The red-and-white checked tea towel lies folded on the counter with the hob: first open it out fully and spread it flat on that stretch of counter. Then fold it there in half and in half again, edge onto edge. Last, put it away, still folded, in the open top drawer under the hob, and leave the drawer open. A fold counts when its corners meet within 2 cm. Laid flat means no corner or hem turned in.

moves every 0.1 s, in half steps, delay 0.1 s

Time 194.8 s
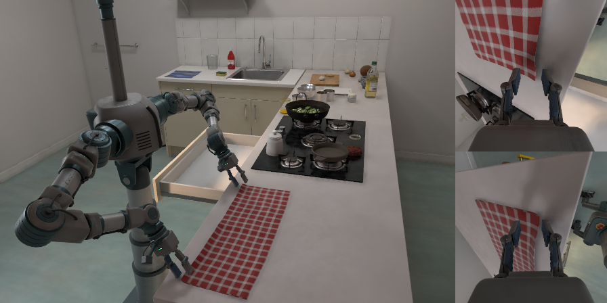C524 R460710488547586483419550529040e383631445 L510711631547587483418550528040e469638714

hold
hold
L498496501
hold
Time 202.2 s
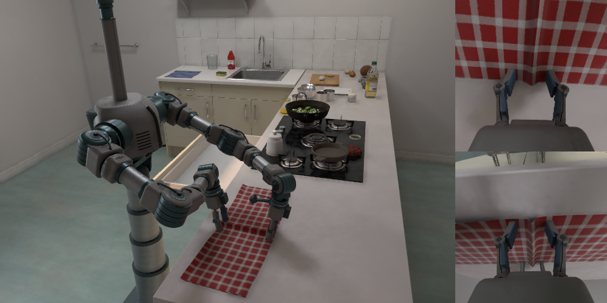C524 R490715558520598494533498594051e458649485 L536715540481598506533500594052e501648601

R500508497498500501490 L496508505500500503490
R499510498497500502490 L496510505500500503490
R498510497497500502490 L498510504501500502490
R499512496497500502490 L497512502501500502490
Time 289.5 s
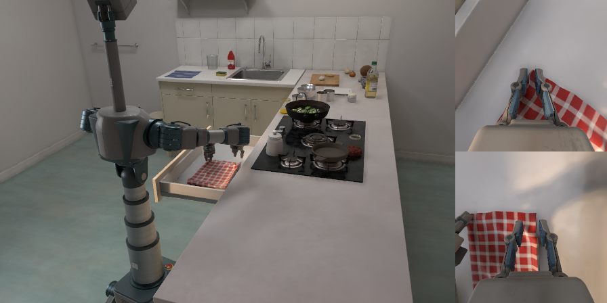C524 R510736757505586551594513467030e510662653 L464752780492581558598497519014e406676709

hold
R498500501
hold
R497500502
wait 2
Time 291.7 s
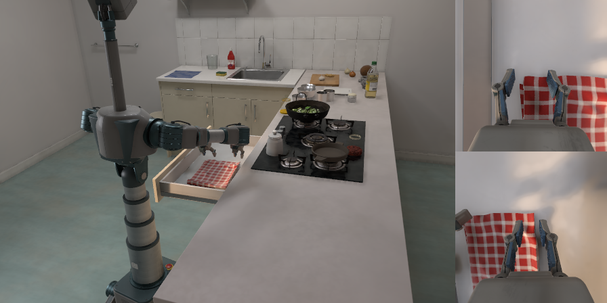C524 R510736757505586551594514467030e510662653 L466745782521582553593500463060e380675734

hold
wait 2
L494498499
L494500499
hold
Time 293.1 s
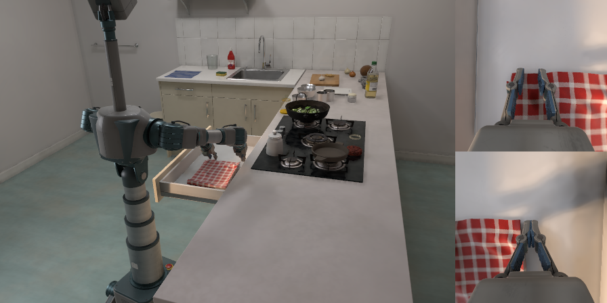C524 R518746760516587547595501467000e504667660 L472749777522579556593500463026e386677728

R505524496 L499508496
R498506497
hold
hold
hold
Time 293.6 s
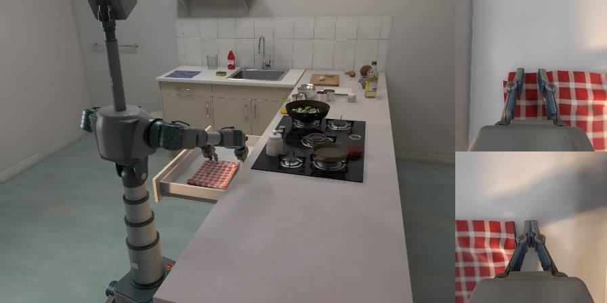C524 R519750760516587547595500467000e502669661 L472751777523579557593500463026e387678727

hold
R496492495
hold
R498494497
hold
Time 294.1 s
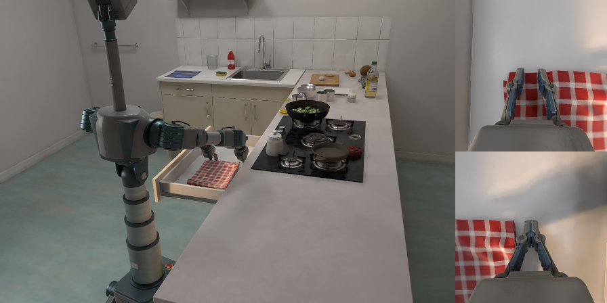C524 R519749759517587547595500467000e503669660 L472751777522579557593500463026e387678727

hold
R482500503 L500496503
R468502506 L503496508
R463500507 L502500503
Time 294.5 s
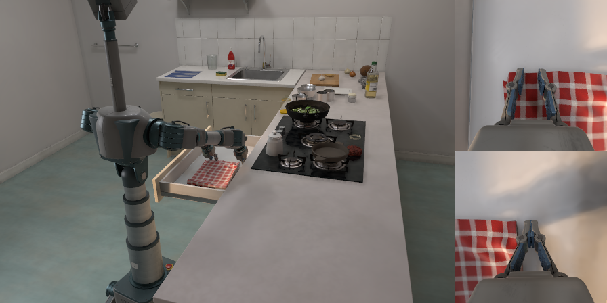C524 R515750761516587547594500467000e501669661 L473751778522579556593500463026e388678726

R470498507 L498506501
R475498506 L496504498
R478500504
R488504501
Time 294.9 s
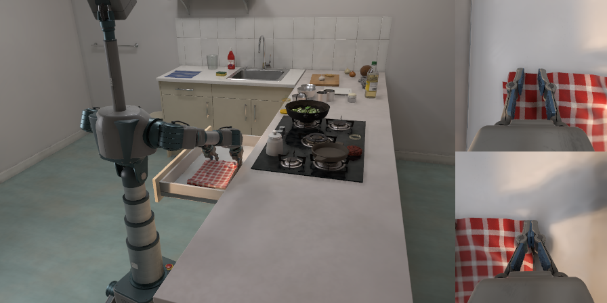C524 R510751762517587547594500467000e500670663 L473751778523579557593500463026e389678725

R494508499
R496508498
R499510498
R503510498
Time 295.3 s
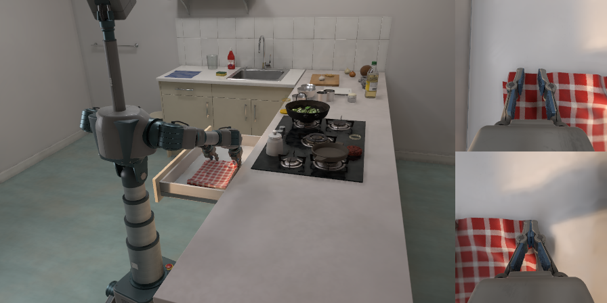C524 R510751762517587547595500467000e499670663 L473751778523579557593500463026e390678725

R508510497
R514510495
R514510492
R514510492
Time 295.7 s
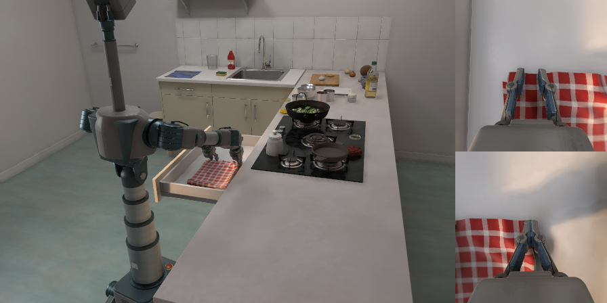C524 R512751762516587548595500468000e499670663 L473751778523579557593500463026e390678725

R515510494
hold
hold
hold
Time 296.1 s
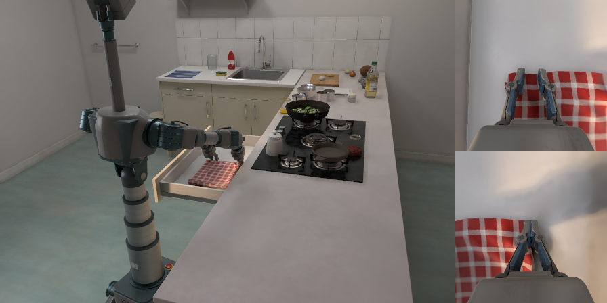C524 R514751762516587548595500468000e499671663 L473751778523579557593500463026e390678725

R508510494
R512508493
R514508492 L497502500500500500500
R514508492
hold
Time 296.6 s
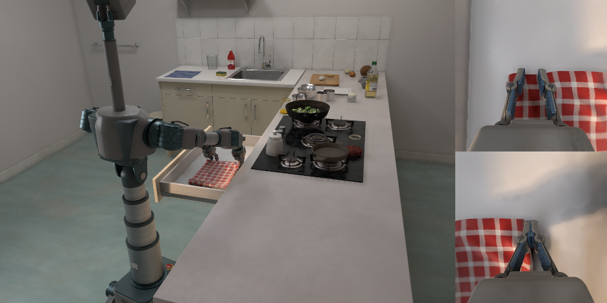C524 R515751762516587548595500468000e499671663 L473751778523579557593499463026e390679725

hold
hold
L495500496
L492498493
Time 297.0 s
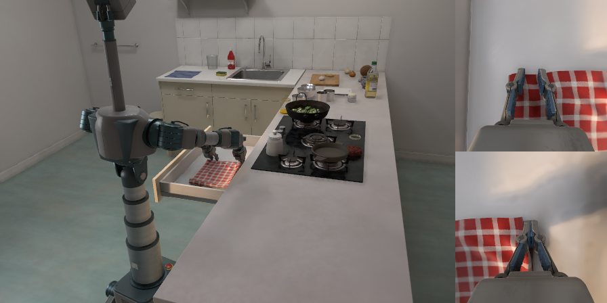C524 R516751762516587548595500468000e499671663 L473751778523579557593499463026e389679725

L491498492
R504508495 L491496492
L494496492
L494496492
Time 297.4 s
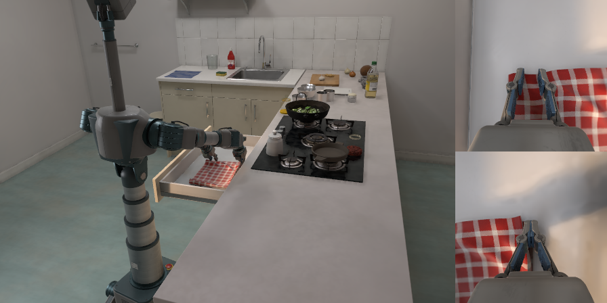C524 R516751762516587547595500468000e499671663 L472751776523579557593499463026e387679727

L494496492
L495496494
L496498495
hold
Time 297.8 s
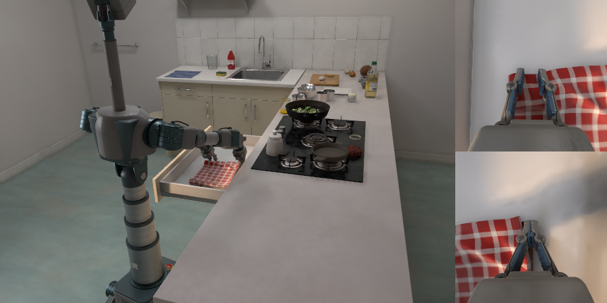C524 R516751762516587547595500468000e499671663 L471751775523579557593499463026e386679728

hold
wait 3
L502498499
hold
hold
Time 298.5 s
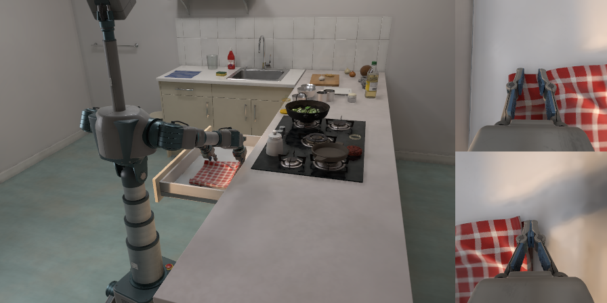C524 R516751762516587547595500467000e499671663 L471751775523579557593500463026e386679728

hold
hold
L489480513498500501512
L482466526496500501534
L474464536494500502500
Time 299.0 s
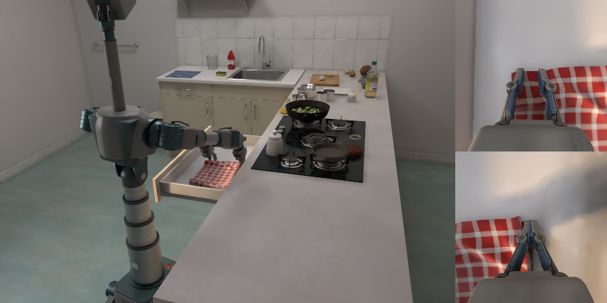C524 R516751762516587547595500467000e499671663 L469747779522580555593499463045e384677730

L473474537492500503500
L482484526
hold
hold
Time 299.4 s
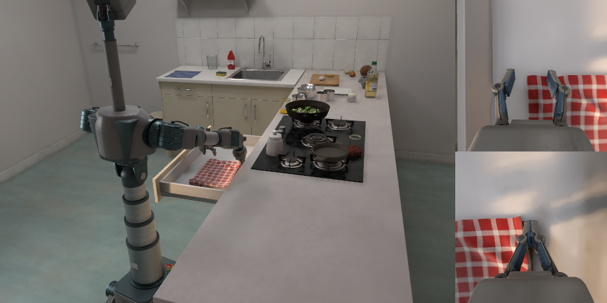C524 R516751762516587547595500467000e499671663 L466744783521582553593499463060e381674733

L499498498
L497498492498500501494
L487494462494500502500
L475488429490500503492
L469486414488500504500
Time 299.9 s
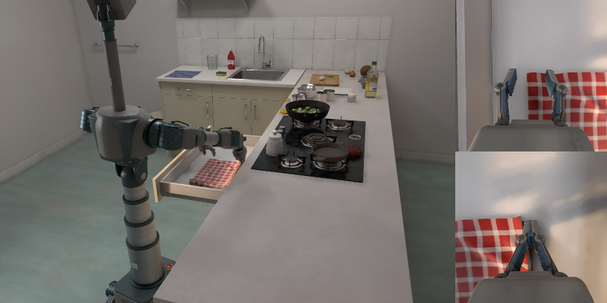C524 R516751762516587547595500467000e499671663 L464744778521584551593499463052e376674736

L468486412488500507494
L469490411488500507500e477496512
L468492409486500505495
L469494411485498506500
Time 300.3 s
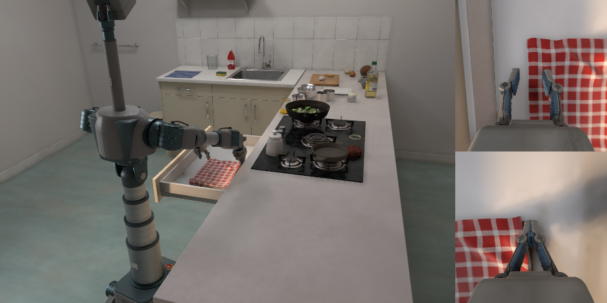C524 R516751762516587547595500467000e500671663 L457741756518589542593499463038e369674739

L471498410485498506500
L471500410486500505500
L470504408488500507495
L471508407486500508500
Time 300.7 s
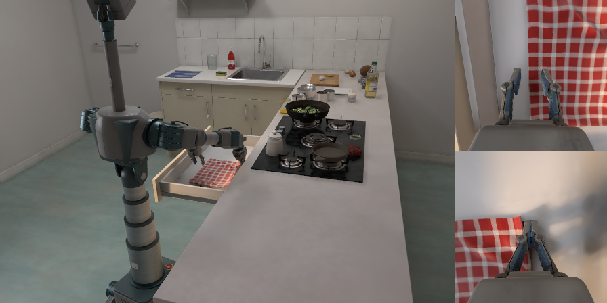C524 R516751762516587547595500467000e499671663 L450741737514593534593499463033e366677739

L472508409485500506497
L472510409486500505500
L474508415488500507500
L483506446491500504500
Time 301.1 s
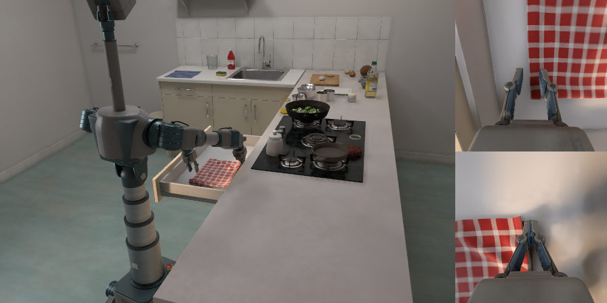C524 R516751762516587547595500467000e499671663 L444743720511596526593499463030e366682737

L494500482
hold
hold
hold
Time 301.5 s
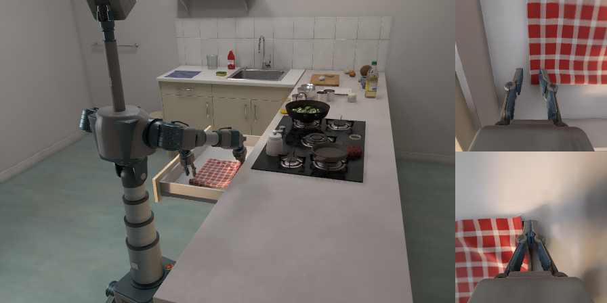C524 R516751762516587547595500467000e499671663 L443743716510597523593499463030e366682737

hold
L521512487501496502500e528502487
L541526478501494502500e550510473
L539526479501494502500
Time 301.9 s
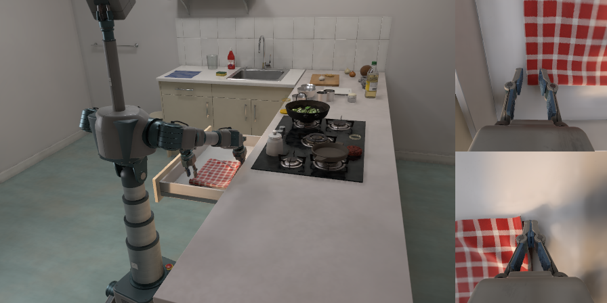C524 R516751762516587547595500467000e499671663 L448747713508597524594500466030e371683734

L521520485
L508516491
L501514494
L497508492
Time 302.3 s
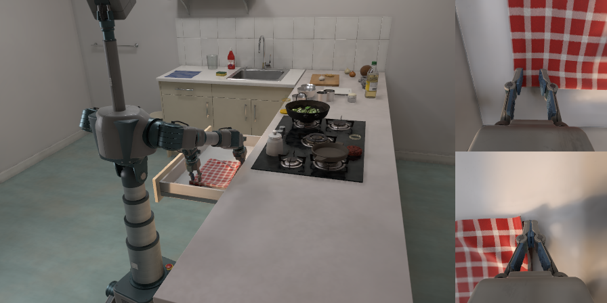C524 R516751762516587547595500467000e499671663 L450750711508597524594501467030e374685731

L495502489
L493498488
L495498489
L496498488
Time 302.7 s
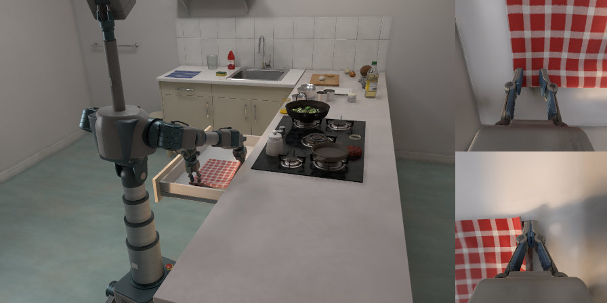C524 R516751762516587547595500467000e499671663 L449751709508597524594500467030e374686730

L496498488
L497498492
hold
hold
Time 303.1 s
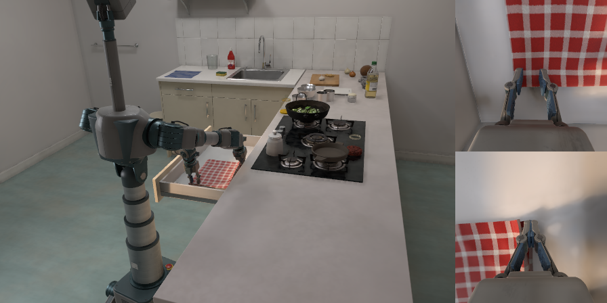C524 R516751762516587547595500467000e499671663 L449751707508597524594501467030e374687730

L499480508
L501464522502500499505
L506464548505500496500
L509472570509500496512
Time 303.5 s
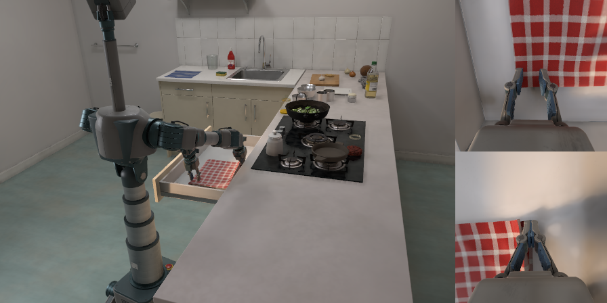C524 R516751762516587547595500467000e499671663 L450746712509596526594500467035e373684733

L511474589512498496500
L514476597512500496506
L515480601514500495500
L516484603514500495504
